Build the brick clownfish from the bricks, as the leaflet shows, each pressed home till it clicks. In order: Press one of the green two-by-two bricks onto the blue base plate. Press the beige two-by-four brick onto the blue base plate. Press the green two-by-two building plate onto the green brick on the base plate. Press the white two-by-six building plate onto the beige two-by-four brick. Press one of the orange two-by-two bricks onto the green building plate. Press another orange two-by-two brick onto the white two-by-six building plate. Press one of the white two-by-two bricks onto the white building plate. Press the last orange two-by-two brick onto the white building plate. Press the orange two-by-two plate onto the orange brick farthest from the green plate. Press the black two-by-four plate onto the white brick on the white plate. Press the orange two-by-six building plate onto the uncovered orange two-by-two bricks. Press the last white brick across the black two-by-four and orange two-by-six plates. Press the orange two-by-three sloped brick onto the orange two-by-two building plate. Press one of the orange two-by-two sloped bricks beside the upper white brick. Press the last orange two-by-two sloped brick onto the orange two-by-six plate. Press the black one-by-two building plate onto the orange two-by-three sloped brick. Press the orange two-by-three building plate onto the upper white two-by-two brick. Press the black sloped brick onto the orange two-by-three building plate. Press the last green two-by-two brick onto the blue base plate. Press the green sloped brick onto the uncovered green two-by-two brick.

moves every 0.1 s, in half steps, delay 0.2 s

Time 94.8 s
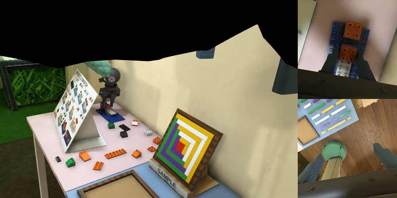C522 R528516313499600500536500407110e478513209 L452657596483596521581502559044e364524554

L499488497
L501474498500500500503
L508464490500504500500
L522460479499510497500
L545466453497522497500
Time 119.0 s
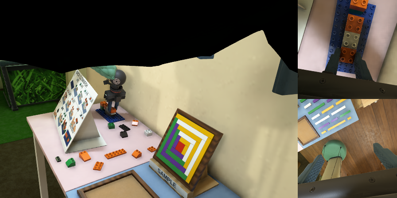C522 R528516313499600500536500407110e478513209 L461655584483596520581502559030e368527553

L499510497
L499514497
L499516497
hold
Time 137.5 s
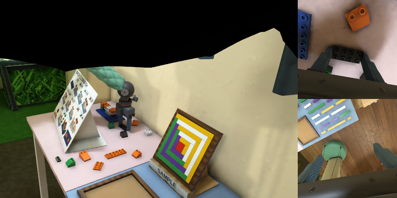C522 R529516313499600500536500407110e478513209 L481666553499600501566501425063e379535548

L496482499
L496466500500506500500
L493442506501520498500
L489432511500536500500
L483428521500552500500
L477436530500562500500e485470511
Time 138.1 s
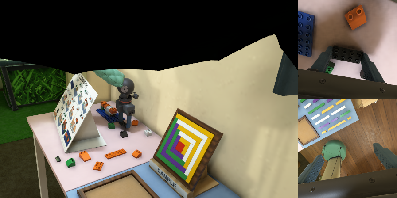C522 R529516313499600500536500407110e478513209 L481660553500600501561501421063e376532550

L471452540500566500500
L469464544500568500500
L466476547499568502500
L465480549500568500500
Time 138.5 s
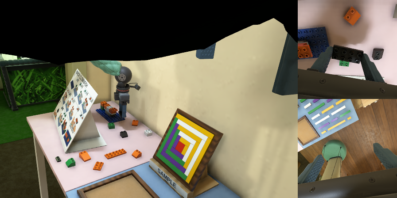C522 R528516312499600500536500407110e478513209 L476648559501600502524501403063e369524553

L466488547500568500500e490494503
L463492550500568500500e495494502
L464492552500568500500
L461496555502566501500
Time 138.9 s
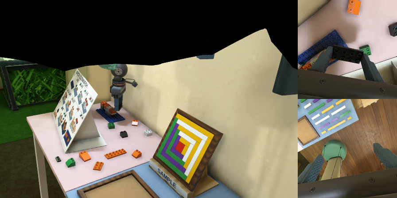C522 R529516313499600500536500407110e478513209 L469644569501600501475501403063e362522555

L460502557502562501500
L463506554500554500500
L469516544500540500500
L474526533501528498500
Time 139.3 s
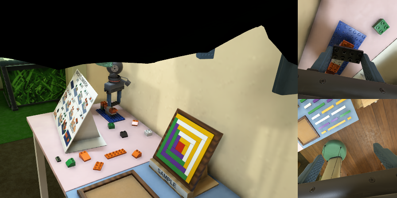C522 R528516313499600500536500407110e478513209 L462644581501600501434501425063e358521556

L485526516503514499500
L494518504502506501500
L501508496
hold
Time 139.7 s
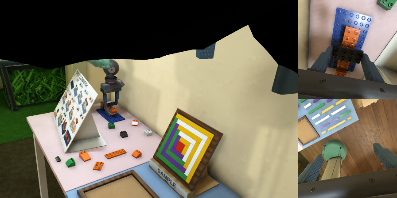C522 R528516313499600500536500407110e478513209 L457649589501600500420501441063e356524555

L499496497
hold
hold
hold
hold
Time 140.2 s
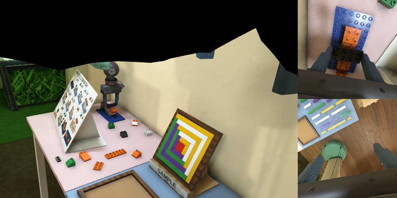C522 R528516313499600500536500407110e478513209 L457651588501600501419501441063e357524555

L500496496
hold
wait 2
L502498494e523504496
L504502491e527506496
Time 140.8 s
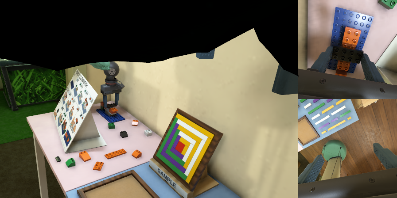C522 R528516313499600500536500407110e478513209 L457651588501600501419501441063e357524555

L506502491
L500502494
L500500496
L499502497
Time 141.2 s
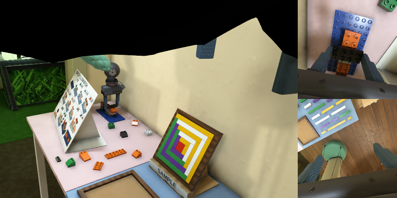C522 R528516313499600500536500407110e478513209 L458652587501600501419501441063e359524555

hold
hold
hold
L499498497
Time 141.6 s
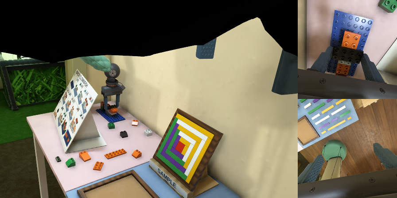C522 R528516313499600500536500407110e478513209 L458653587501600501419501441063e359525555

L499502497
L499506497
L496510499
L497512497
L497514497498500499500
hold
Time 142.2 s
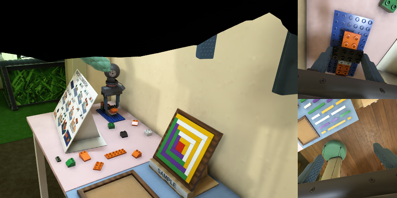C522 R528516313499600500536500407110e478513209 L458653587501600501419501441063e360525555

hold
L497506497
L497502497
L497500497
hold
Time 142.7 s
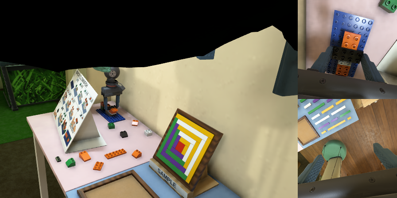C522 R529516313499600500536500407110e478513209 L458654587501600500419501441063e360526554

hold
hold
L499496497500500500500
hold
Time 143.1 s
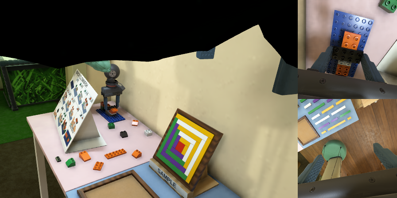C522 R528516313499600500536500407110e478513209 L458654587501600500419501441063e359525555

L498496499
hold
L498496499500500500514
hold
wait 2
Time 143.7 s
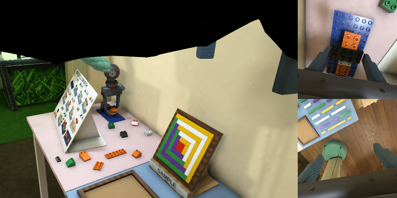C522 R528516313499600500536500407110e478513209 L458654587501600500419501441077e359525555

L499490497
L498476499
L497462501
L498450499
L499454497
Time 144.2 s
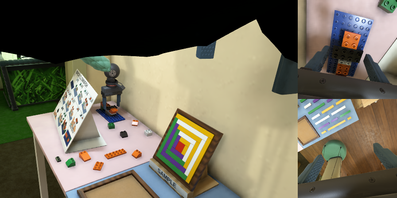C522 R529516313499600500536500407110e478513209 L458652587501600500419501441077e358525555

L499468497
hold
hold
hold
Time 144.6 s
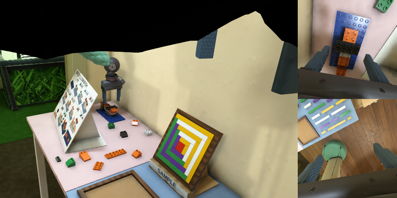C522 R528516313499600500536500407110e478513209 L458644587501600500419501441077e355521556

hold
hold
Le524494499
Le532482500
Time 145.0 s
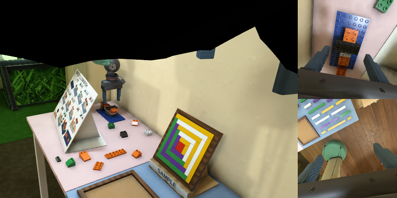C522 R529516313499600500536500407110e478513209 L458644587501600500419501441077e355521556

L501494498e537476500
Le539476499
Le544476498
Le542474497
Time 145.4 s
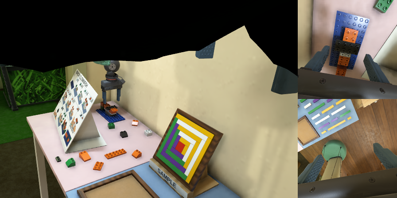C522 R528516313499600500536500407110e478513209 L458644587501600500419501441077e358517556

Le540478497
Le545478496
Le545474495
Le548474493
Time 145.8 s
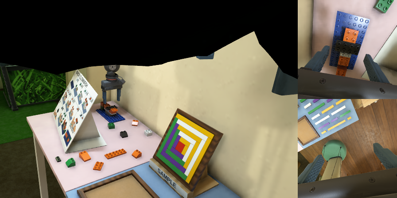C522 R528516313499600500536500407110e478513209 L458644587501600500419501441077e362511556

Le551474492
Le544480492
hold
hold
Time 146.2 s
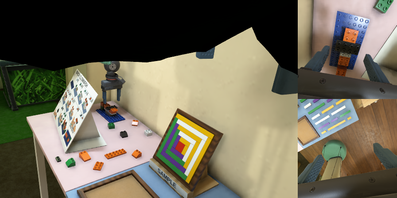C522 R528516313499600500536500407110e478513209 L458644587501600500419501441077e368504556

hold
hold
hold
L502498484500498500471
L507500466500496500500e510520497
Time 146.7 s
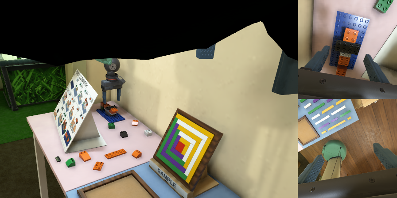C522 R528516313499600500536500407110e478513209 L458644587501600500419501441077e370502556

L516502438499488502500e501538498
L523504416499478502500e494548498
L531504402499468502500e509546495
L534506395499458504500e527540491
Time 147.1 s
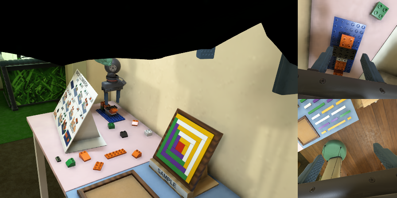C522 R529516313499600500536500407110e478513209 L460645581501600500422500438051e369505556

L534506395498452506500e532538489
L534508389498444506500
L531506390497438507500
L533502392499436508500
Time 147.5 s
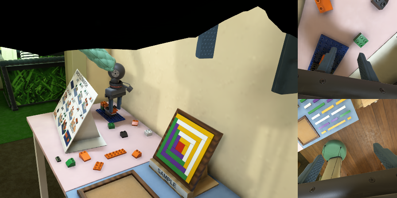C522 R528516313499600500536500407110e478513209 L467646560498600499441498419048e370512555

L531504390499434508500e566512481
L528504393501434509500e571508479
L528502393501436509500e567514477
L525504389501438509500e571518475
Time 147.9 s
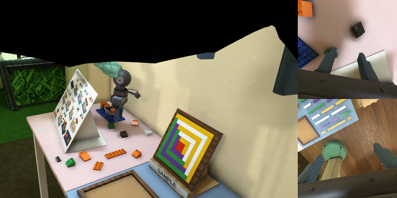C522 R529516313499600500536500407110e478513209 L474648537494600496483495402048e379515553

L521504390501440509500e564518474
L514504391503444510500e562518473
L500504399501454507500e550520477
L489506405501462507500e542516480
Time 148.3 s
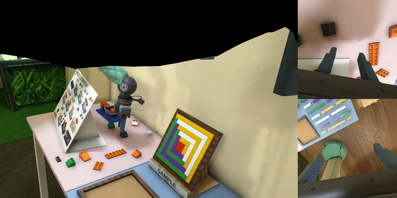C522 R529516312499600500536500407110e478513209 L480649515489599493528497404048e390516549

L480516421500472504500
L479528440501480503500
L481532467499488502500
L491526485499494502500
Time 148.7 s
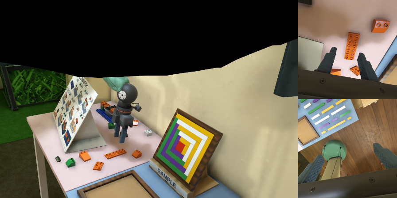C522 R529516312499600500536500407110e478513209 L479651495486599492554500416048e397519546

L497514497
hold
hold
hold
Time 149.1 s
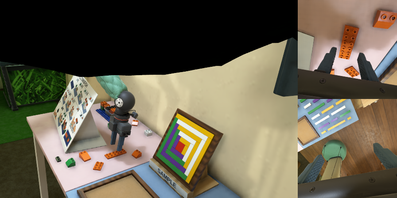C522 R529516312499600500536500407110e478513209 L477657490485599491559501419048e399523544

hold
hold
L496498505
hold
hold
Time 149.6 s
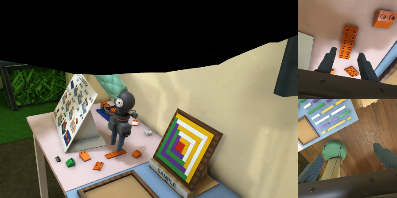C522 R529516312499600500536500407110e478513209 L477657490486599491558501419048e399523544

hold
L497510501
L497522501
L499532502e521522485
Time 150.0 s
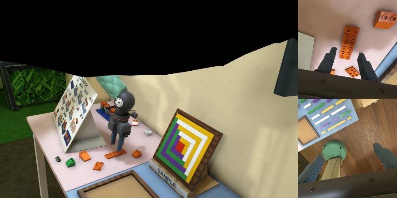C522 R529516312499600500536500407110e478513209 L477657490486599491558501419048e399523544

L500532504e524522484
L499528504
L497518501
L497506501
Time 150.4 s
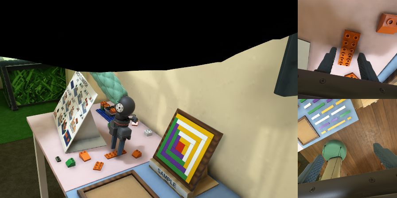C522 R529516312499600500536500407110e478513209 L477664491485599491558501419048e401526543

hold
L496498500500500500460
L498498499500500500460
L498498499500500500460
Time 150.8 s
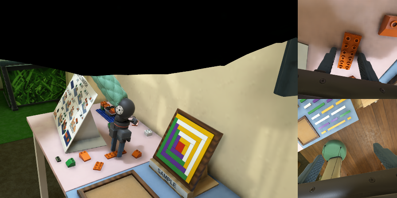C522 R529516312499600500536500407110e478513209 L477666491486599491559501419048e401527542

L497498501500500500490
L497498501500500500490
L497498501501500498490
hold
hold
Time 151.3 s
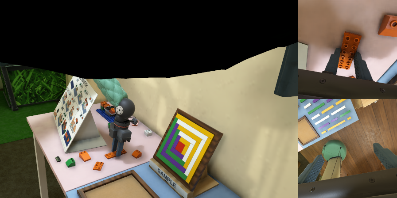C522 R529516312499600500536500407110e478513209 L477666491485599491559501419031e402527542

hold
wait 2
L497486503500498500500
L496470509
L490452530500492500500
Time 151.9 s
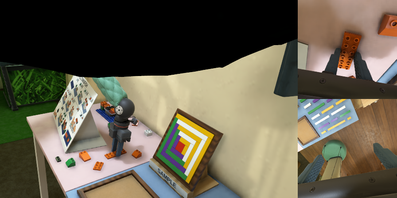C522 R529516312499600500536500407110e478513209 L477665491486599491559501419031e401527542

L482446555501486498500e465466523
L476452581503478499500
L474462597503470499500
L470472607503462499500
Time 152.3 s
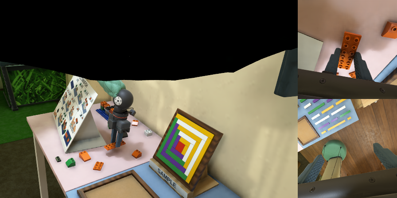C522 R529516312499600500536500407110e478513209 L475657498487599491564501423031e395522546

L472478607503458497500e442488520
L470482611503450497500e446490517
L469486610503448497500e446492515
L468488608503446499500e450496512
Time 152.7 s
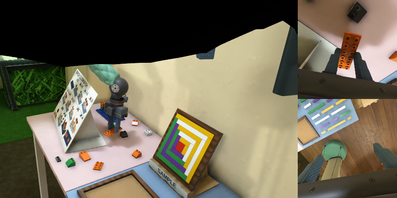C522 R528516312499600500536500407110e478513209 L470651520491599490583502444031e381517552

L469484608503442499500e455496510
L473484605501442498500e458500507
L473484605501442498500e465502506
L472484607499444497500e468500504
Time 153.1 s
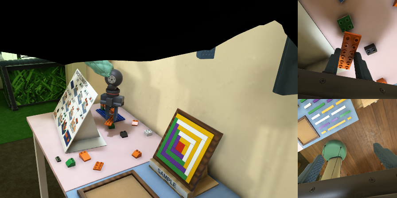C522 R529516313499600500536500407110e478513209 L464649542496599489598502480031e368515555

L472484607499446497500e477498504
L470484607499448497500
L468484606498450499500
L467488603496456499500
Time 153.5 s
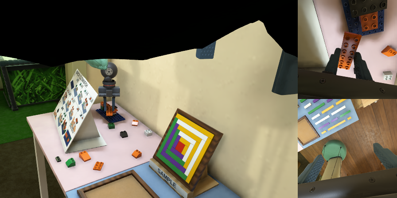C522 R528516313499600500536500407110e478513209 L459646565502599487598500520031e358513557

L470492602496460499500e501512498
L470498600498468499500e514514497
L477504590500476500500e526518495
L481514570500484500500
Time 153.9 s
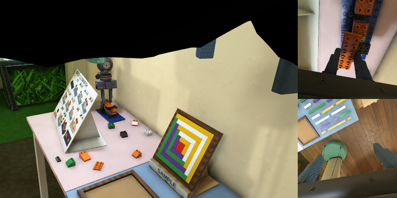C522 R528516313499600500536500407110e478513209 L453645587507599486587501549031e352514557

L485518552500490500500
L491520522500496500500
L498516506
hold
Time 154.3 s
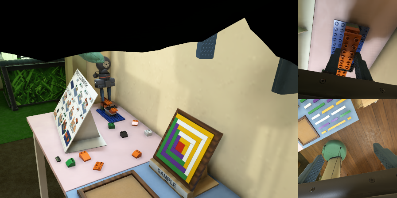C522 R528516313499600500536500407110e478513209 L449648600508599486581501558031e355518556

hold
hold
L499496497
hold
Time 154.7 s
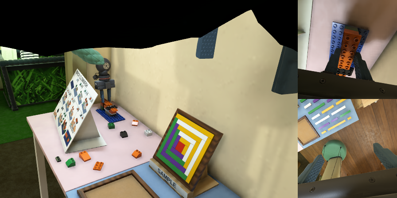C522 R528516313499600500536500407110e478513209 L449651601509599486581501558031e356519556

L500496494
hold
L500494496
hold
hold
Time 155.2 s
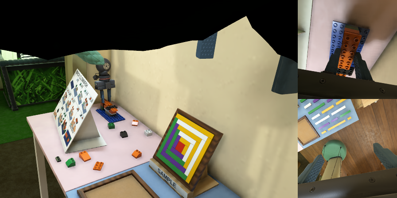C522 R528516313499600500536500407110e478513209 L449651600509599486581501558031e356519556

L499498497500498500500
L499502497
L500502496
hold
L500498496
L500500496
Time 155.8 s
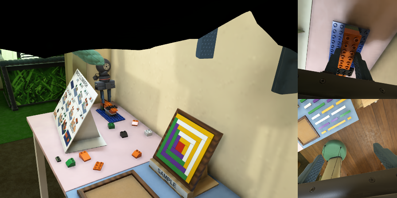C522 R528516313499600500536500407110e478513209 L449651600509599486581501559031e356520556

hold
hold
hold
L497496497
L497494497
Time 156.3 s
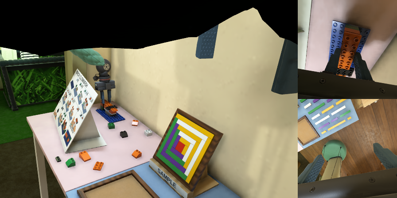C522 R528516313499600500536500407110e478513209 L450652600509599486581501559031e357520556

L497494497
hold
L497498497
L497500497
hold
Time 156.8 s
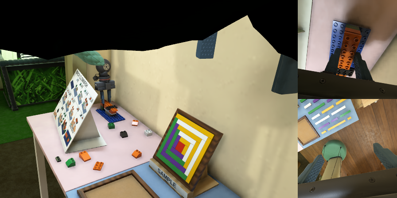C522 R528516313499600500536500407110e478513209 L449652600509599486581501559031e356520556

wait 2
L499500497
L497504497
L497510497
L497516497
L497520497
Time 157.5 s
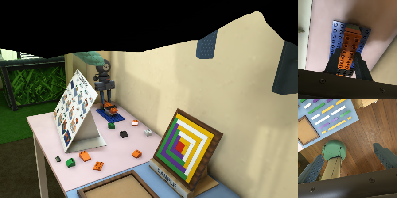C522 R528516313499600500536500407110e478513209 L449652599509599486581501559031e356520556

L497524497
L497526497
L497526497
L497524497500500500500
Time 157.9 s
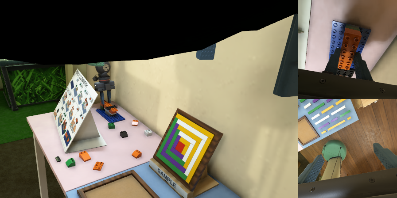C522 R528516312499600500536500407110e478513210 L449653599509599486581501559031e357521556

L497522497
L497514497
L499508497
L499504497
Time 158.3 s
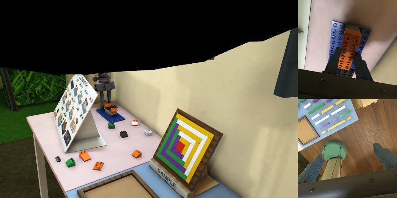C522 R529516312499600500536501407110e478513210 L449653599510599486580501559031e357522555

L499502497
L497500497
hold
hold
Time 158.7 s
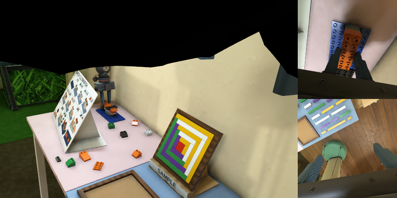C522 R529516313499600500536500407110e478513210 L449653600509599486581501559031e356521556

L499496497500500500500
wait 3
L499496497500500500515
L499496497500500500514
hold
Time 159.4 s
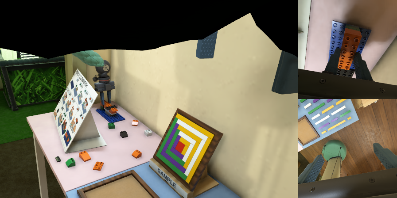C522 R528516313499600500536500407110e478513209 L449653600509599486581501559031e356521556

hold
L499490497500500500503
L498480495
L504470489502504501500
